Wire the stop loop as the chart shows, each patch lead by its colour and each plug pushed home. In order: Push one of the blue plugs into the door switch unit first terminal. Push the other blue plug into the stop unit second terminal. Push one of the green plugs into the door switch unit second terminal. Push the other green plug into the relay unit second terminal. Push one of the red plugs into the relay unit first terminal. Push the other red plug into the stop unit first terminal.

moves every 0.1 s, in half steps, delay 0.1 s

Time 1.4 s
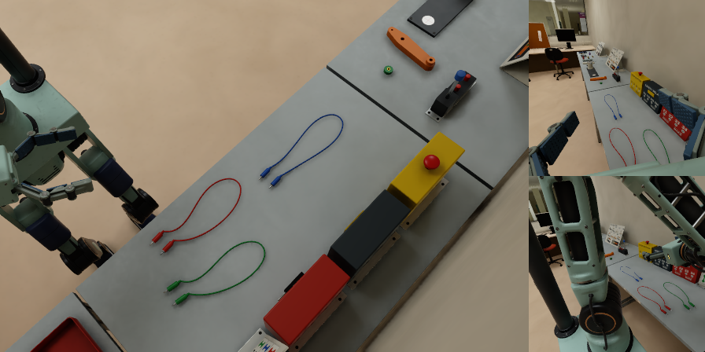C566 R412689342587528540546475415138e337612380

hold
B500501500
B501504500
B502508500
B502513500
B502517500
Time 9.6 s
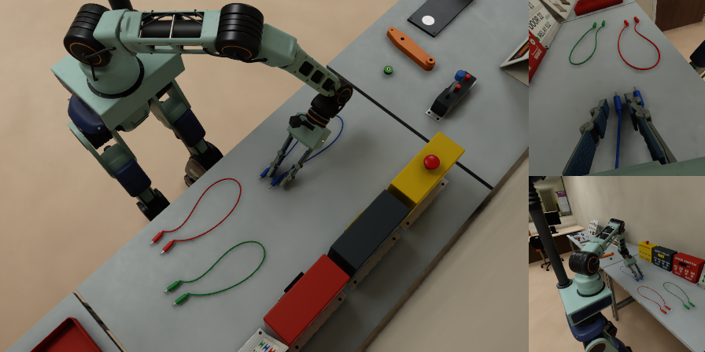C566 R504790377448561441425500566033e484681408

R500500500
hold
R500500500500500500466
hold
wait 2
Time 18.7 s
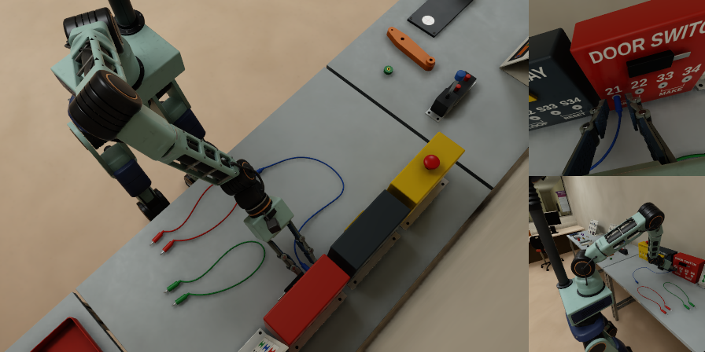C566 R519777312556561444430500429034e430662352

R483484514499502498500
R479472528500508500500
R476464548500520500500
R472464564500534500500
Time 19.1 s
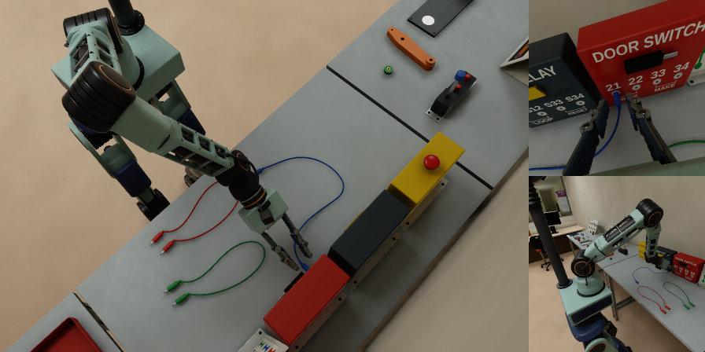C566 R515773317554561442427500432034e429658354

R471470576500546500500
R473480582500556500500e574490555
R474488588498562501500e584510551
R475496590499564503500e588526551
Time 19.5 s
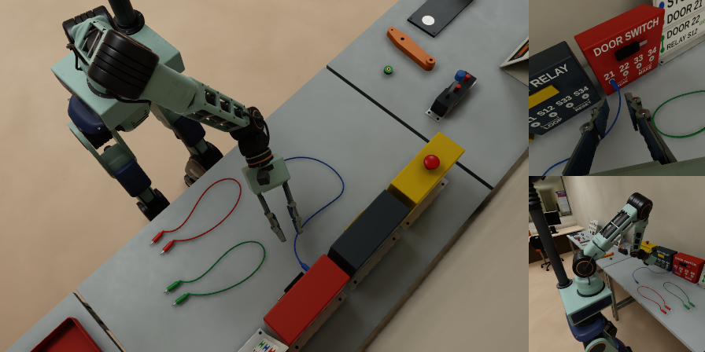C566 R509767333532561427408501461034e440651365

R476502592499566503500e585538549
R477506591499566503500e581548546
R477510591499564503500e575554543
R477512591498564501500e568558540
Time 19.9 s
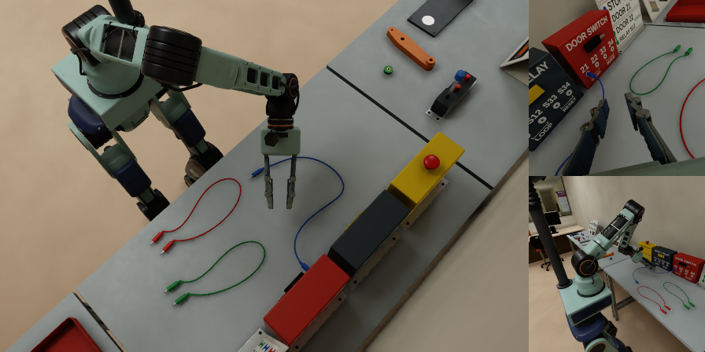C566 R504767353494561421400500507034e457658375

R478518588498564501500e562564536
R478522588500564500500e554564534
R476532584500562500500e548562537
R474538576500558500500e541550541
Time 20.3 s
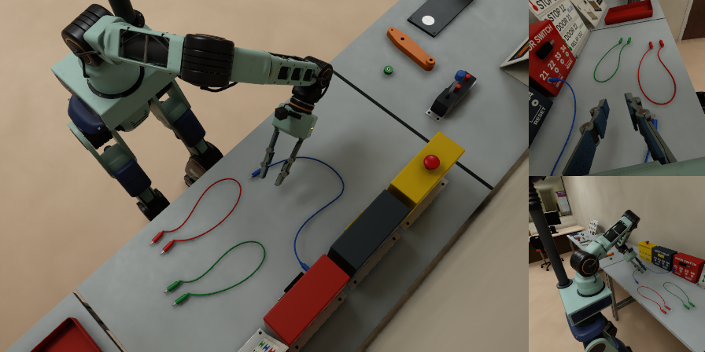C566 R499771372459561432415500552034e470671382

R475544562500548500500e530546529
R478544547500536500500
R482538529500524500500
R487528514500512500500
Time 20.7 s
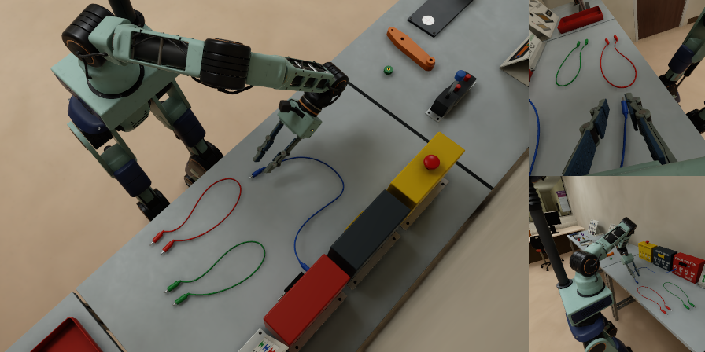C566 R494781384438560449436500577034e477682389

R494516506
R499506503502502499500
hold
hold
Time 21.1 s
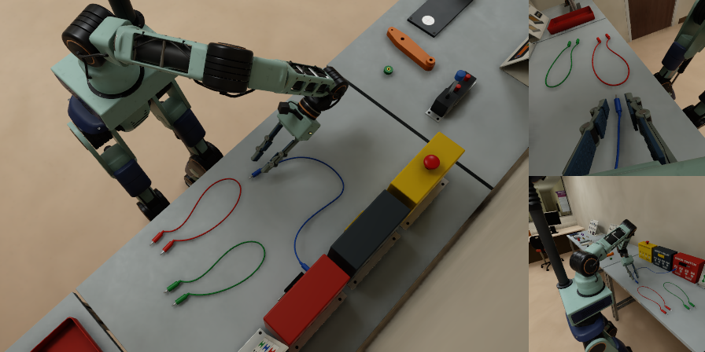C566 R493784386437560452439500579034e478685389

R498508497
R496516493
R494524490
R492526491
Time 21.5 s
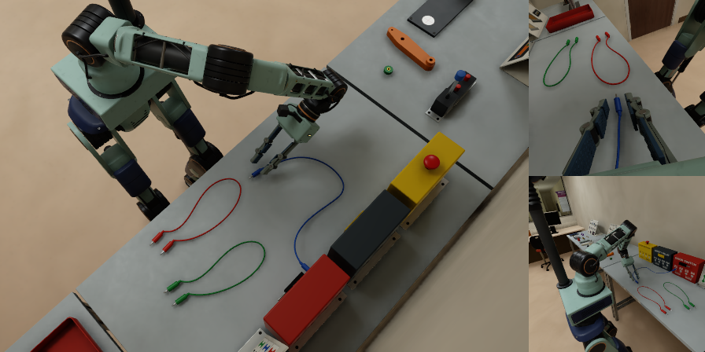C566 R493786385437561452439500579034e478686388

R493522492
R495514496
R496506497
hold
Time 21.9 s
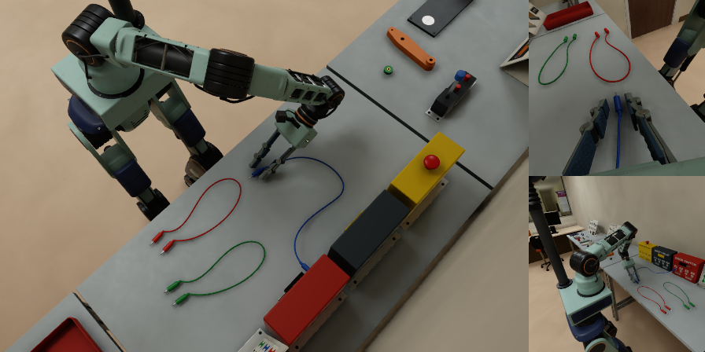C566 R491790383437560452439500579034e478688388

R500500500
hold
R500500500500500500466
R500500500
hold
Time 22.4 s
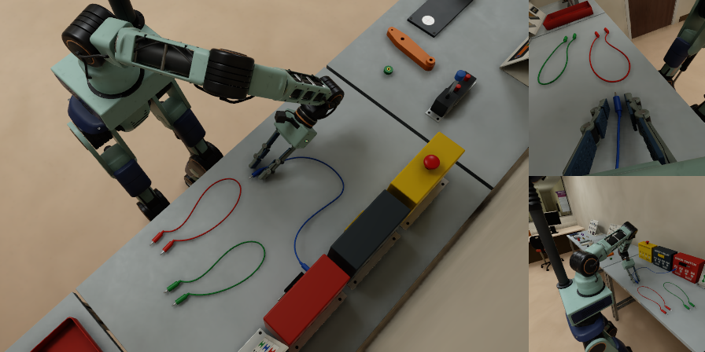C566 R491790383437560452439500579028e478688388

hold
hold
hold
hold
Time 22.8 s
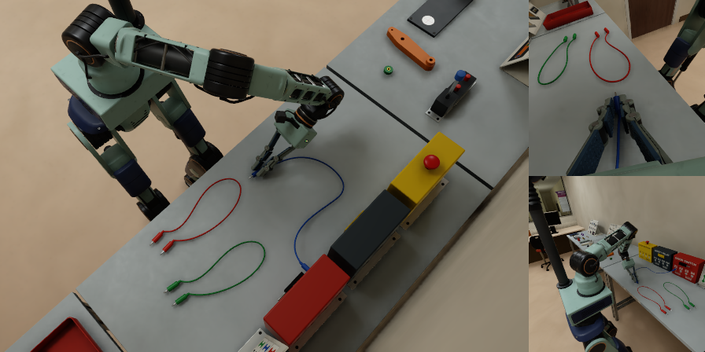C566 R491790383437560452439500579012e478688388

hold
R504488500500498500500
R511472503500494500500
R527452508500482500500e501470513
R545440511498468501500e502464524
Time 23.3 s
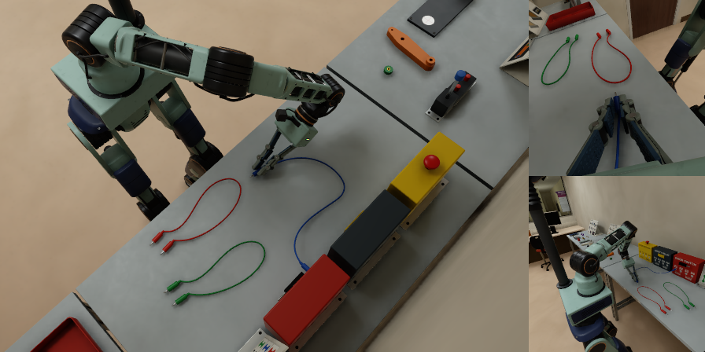C566 R492787383438561450438500578011e478686388

R566438516498454501500
R581444518500444500500
R594456521500436500500
R600472519500434500500
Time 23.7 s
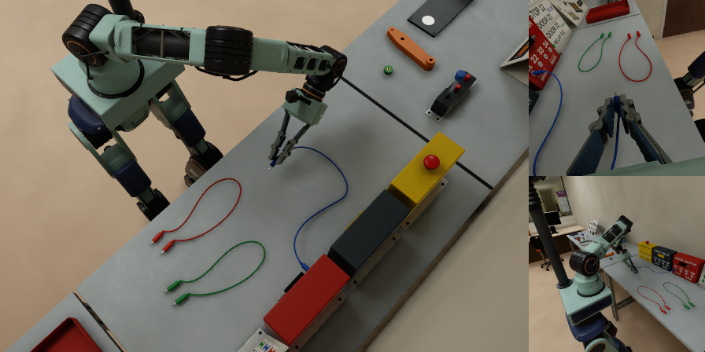C566 R506775386457560433416500554011e479677396

R605484519500434500500e504482532
R608490520500432500500e500484521
R611496518500430500500e498486513
R614502516502432499500e496486505
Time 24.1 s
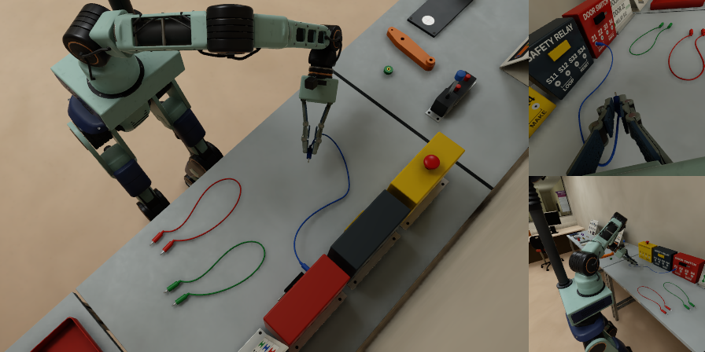C566 R528770391493560420400499508011e480673403

R619508511502432499500e494490494
R620514506502432499500e495496482
R622520500502436499500e495506475
R618526493503444498500e498516471
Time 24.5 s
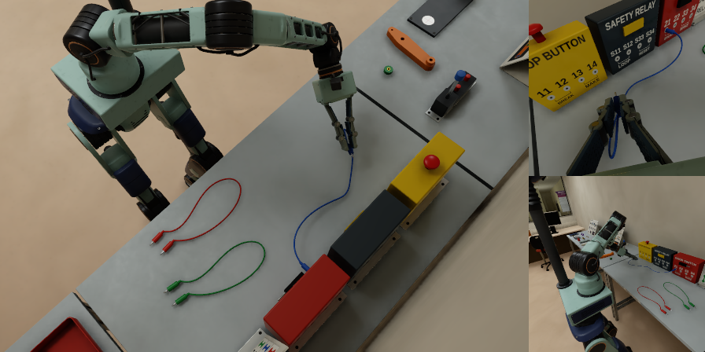C566 R554771393532560427409498459011e479672403

R606528484502454499500e500526472
R588526478502466499500
R561522477502482499500
R536514482502492499500
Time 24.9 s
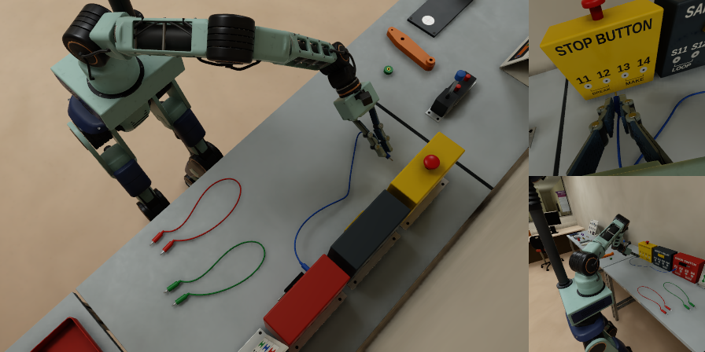C566 R577776391554561442428498431011e480677399

R515508489
R503504494
hold
hold
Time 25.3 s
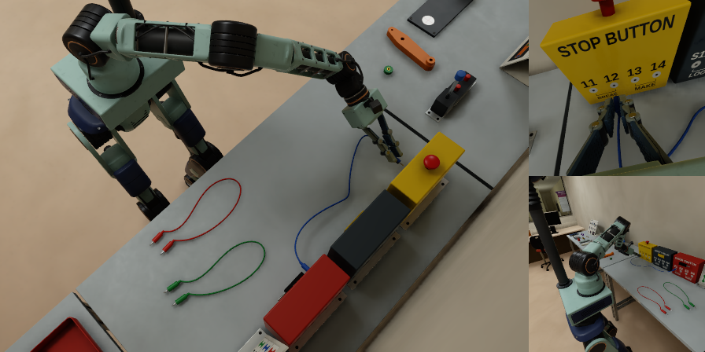C566 R582778388557561444430499428011e481680398

hold
R500500500
R504500495
R510498490501500497500
R516498484
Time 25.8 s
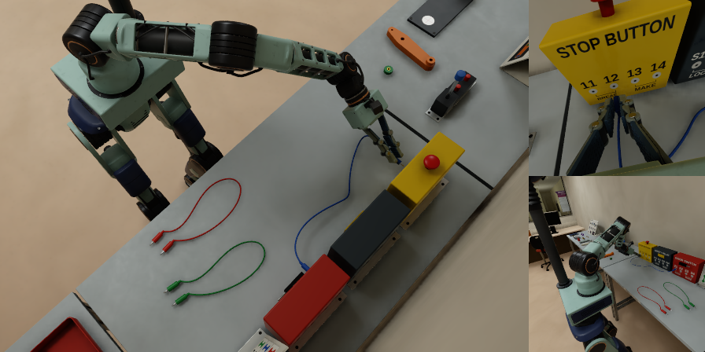C566 R583778388557561444430499428011e481680398

R520498482
R518500483
R515500485
R515500485
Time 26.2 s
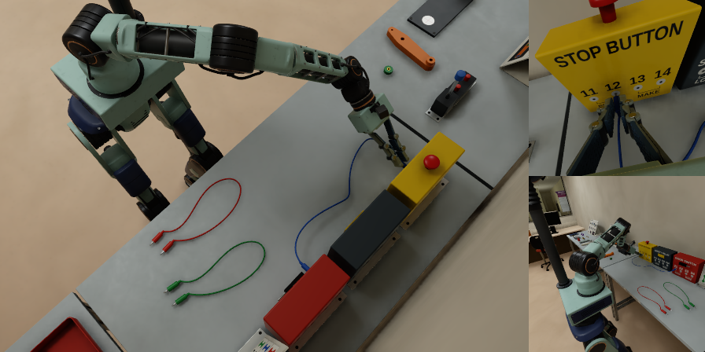C566 R586778384557561445430500428011e481682398

R513498486
R512498484
R514498483
R514498481
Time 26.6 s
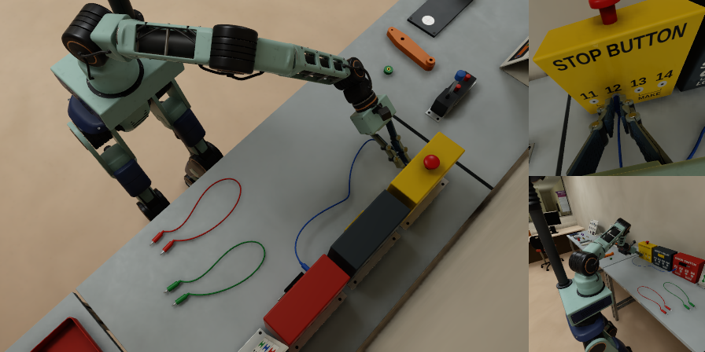C566 R587778383557561445430500428011e481682398

R513496481
R512496480
R513496479
hold
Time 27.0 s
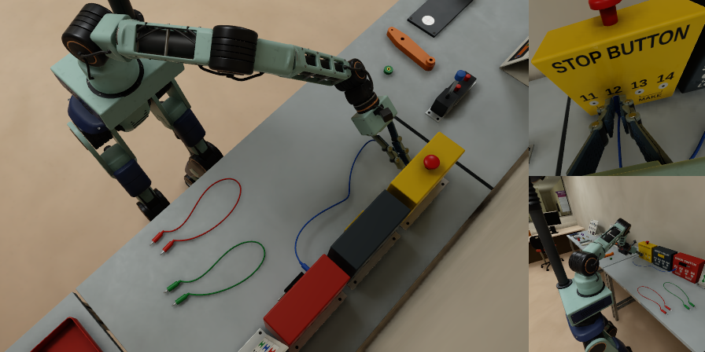C566 R587778383557562446431500428011e481683397

R515496478
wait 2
R508498486
R503500494
R499502498
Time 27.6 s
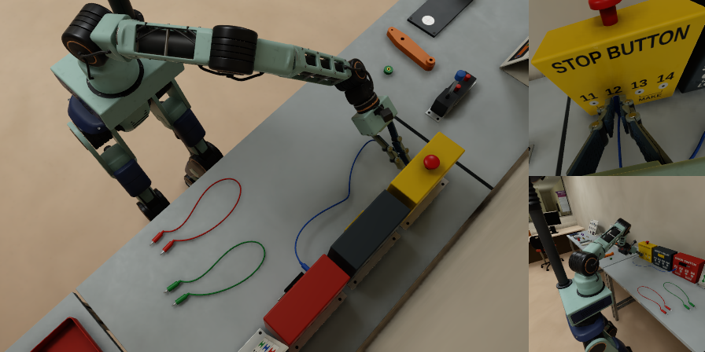C566 R587778383557562446431500428011e481683397

R497502502
R497502504
hold
R497502502
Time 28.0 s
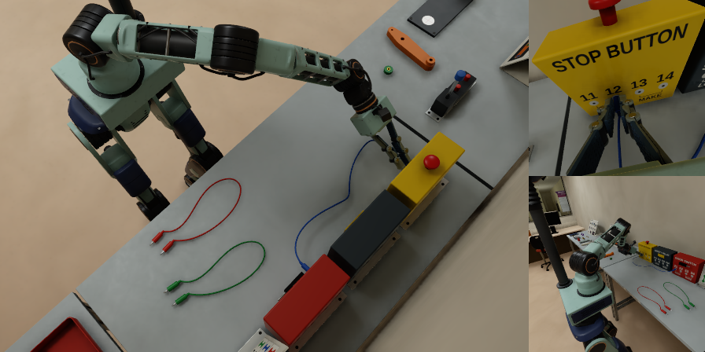C566 R587778383558560445430500428011e481682398

hold
R497502504500500500522
hold
hold
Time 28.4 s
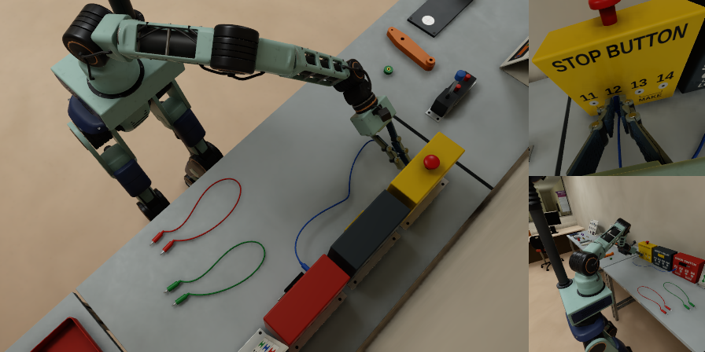C566 R587778383558560444430501428013e481683398

hold
hold
hold
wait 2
R498494501
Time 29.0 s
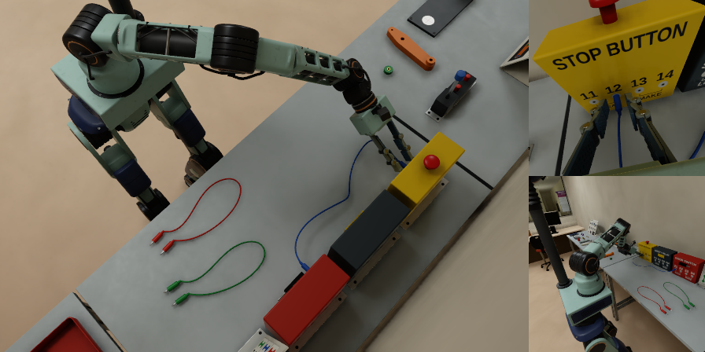C566 R587778383558560444430500428034e481683398

R491486500
R475474500501504502500
R455466498501510502500
R431464484500520500500e480452488
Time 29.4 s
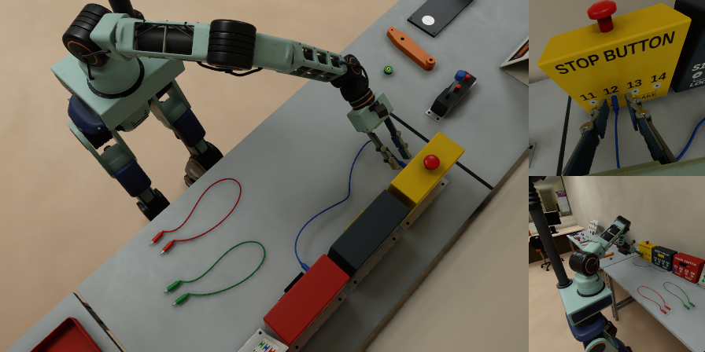C566 R583774384556561444429500430034e480679398

R411466468500530500500e478454485
R399476451500538500500e480462484
R392484439498544501500e480470484
R391490433499546503500e481476483
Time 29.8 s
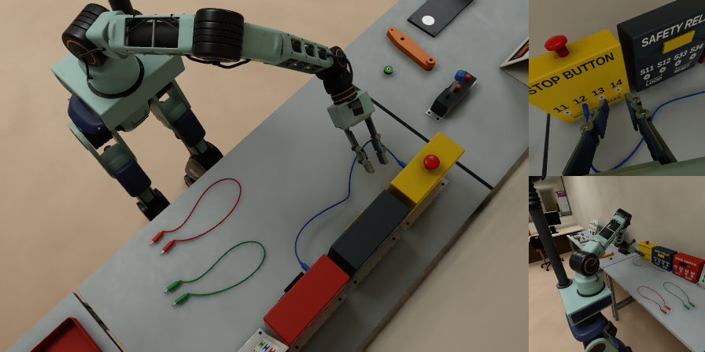C566 R564768376543560432415501447034e475668395

R392494430499544503500e481480479
R391496428498544501500e481484474
R393498427498544501500e481490474
R393500427499544503500e480492472
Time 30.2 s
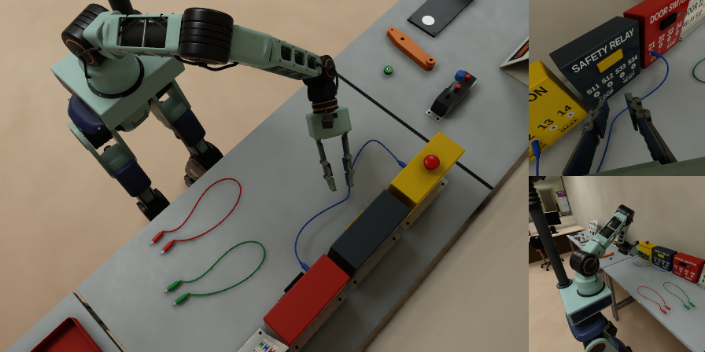C566 R540766361519560422403501476034e470663390

R392502426499544503500e478492469
R393504427498542501500e479496466
R394506426498542501500e477498463
R394506426499542503500e474500462
